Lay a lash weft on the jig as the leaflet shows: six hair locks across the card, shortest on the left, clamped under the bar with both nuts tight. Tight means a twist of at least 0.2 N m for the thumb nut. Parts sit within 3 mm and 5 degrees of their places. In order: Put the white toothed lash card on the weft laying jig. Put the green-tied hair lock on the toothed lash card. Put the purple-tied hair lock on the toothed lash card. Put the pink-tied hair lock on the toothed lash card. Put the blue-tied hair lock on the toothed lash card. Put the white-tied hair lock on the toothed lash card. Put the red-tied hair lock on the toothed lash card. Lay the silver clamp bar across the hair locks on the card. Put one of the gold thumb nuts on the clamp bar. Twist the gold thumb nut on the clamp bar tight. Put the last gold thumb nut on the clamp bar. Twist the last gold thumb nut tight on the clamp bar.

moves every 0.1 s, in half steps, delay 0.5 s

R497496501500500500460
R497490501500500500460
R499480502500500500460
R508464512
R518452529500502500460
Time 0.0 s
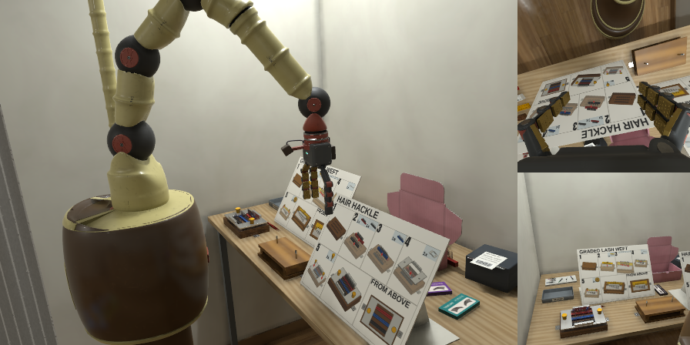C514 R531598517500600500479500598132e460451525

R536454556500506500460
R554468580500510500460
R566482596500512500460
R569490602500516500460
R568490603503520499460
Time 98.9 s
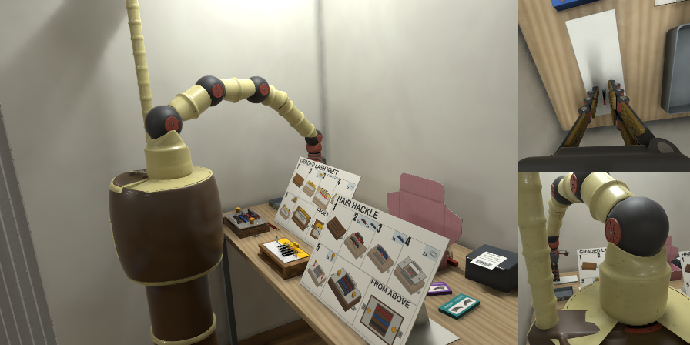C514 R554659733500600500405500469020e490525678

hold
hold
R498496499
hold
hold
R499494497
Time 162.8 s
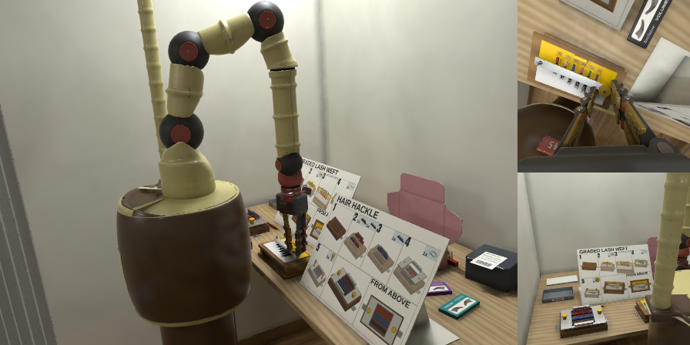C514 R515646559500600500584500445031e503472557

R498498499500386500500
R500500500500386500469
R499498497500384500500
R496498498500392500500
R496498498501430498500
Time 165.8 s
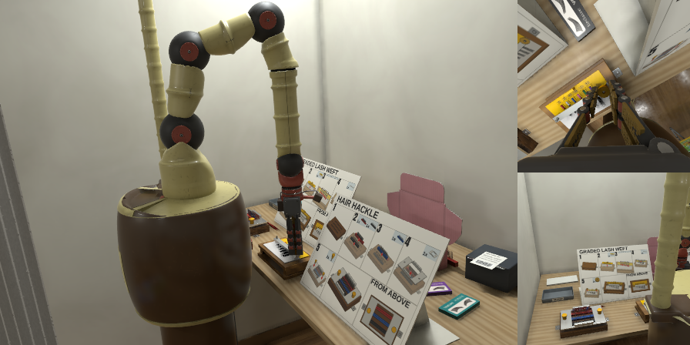C514 R516646559500600500487500401023e503473557

R496498500500398500500
R496498500500396500500
R494498500500396500500
R496498498500396500475
R499498497500398500500
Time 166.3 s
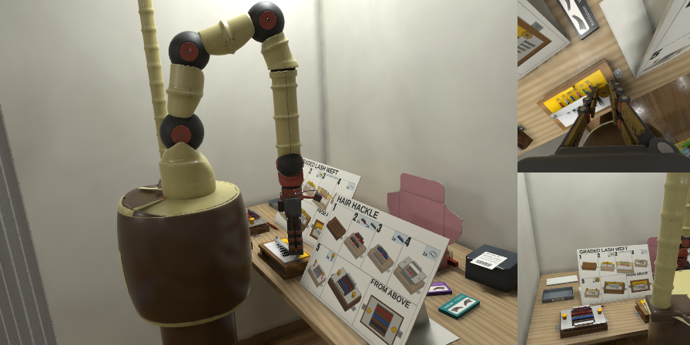C514 R515646559500600500501500400023e503473557

R499498497500406500500
R498498499500438500500
R498498499500480500500
R497498501500540500500
R497498501502588501500
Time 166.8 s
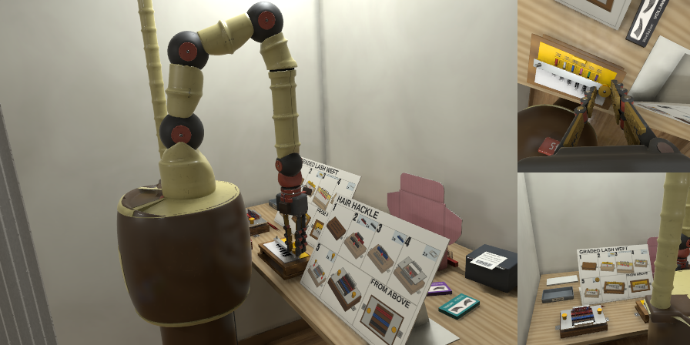C514 R515646559500600500581500442028e503473557

R497498501502610501500
R497498501500616500500
R498498499500616500500
R498498499500616500500
R498498499501616498500
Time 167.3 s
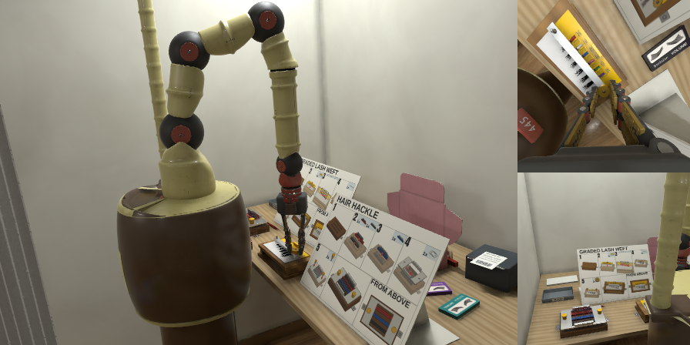C514 R515646559500600500596500472023e504473557

R498496499500616500500
R496496498500616500500
R496498500500616500500
R495498502502616501500
R495498502502610501500
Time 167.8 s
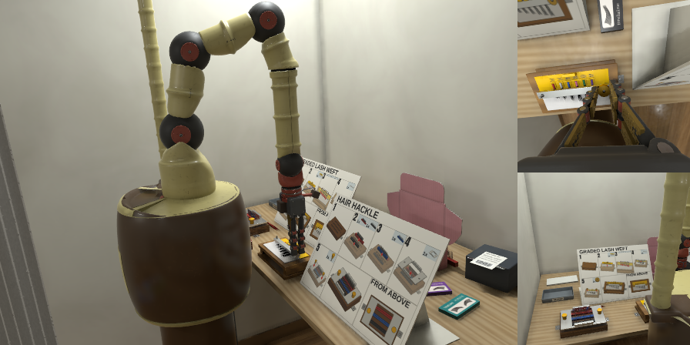C514 R515646559500600500525500403023e504473557

R496498498500570500500
hold
hold
R496498500500500500515
R496498500500500500510
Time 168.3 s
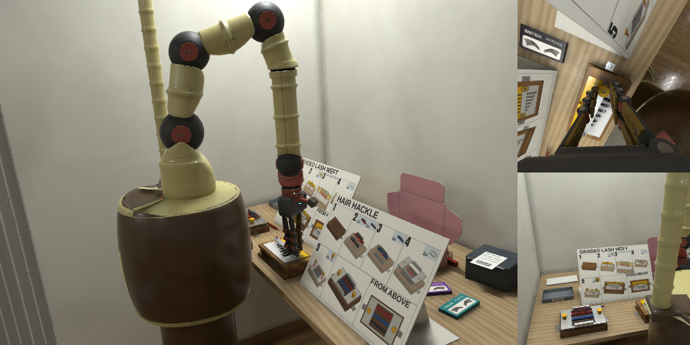C514 R515646559500600500427500432023e504473557

hold
hold
hold
hold
hold
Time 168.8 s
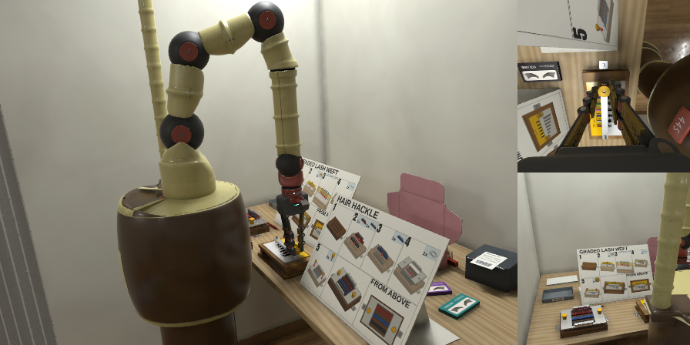C514 R516646559501600500410500457023e503473557

hold
hold
hold
hold
hold
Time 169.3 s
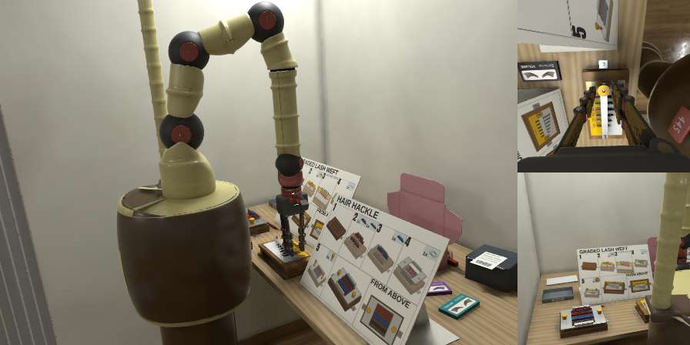C514 R515646559500600500410500457033e503473557

R498492499500452500500
R499486497500402500500
R499484497500384500500
R498484499500384500500
R496484498500384500500
R497484497500384500500
R497486497500384500500
R500486500500384500500
R500486500500384500500
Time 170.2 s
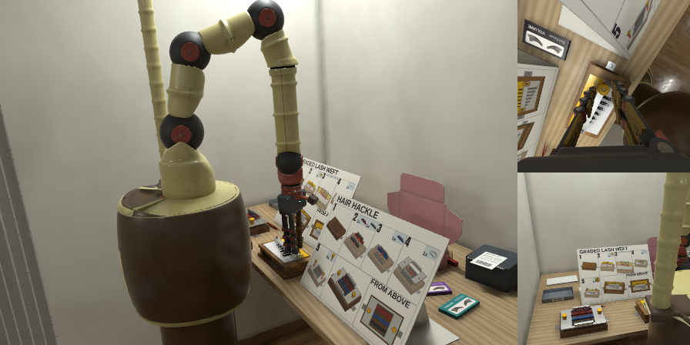C514 R515644559500600500448500415033e503471557

R501486503500384500500
R505488504500386500500
R508488506500386500500
R512488507500384500500
R514490508500384500500
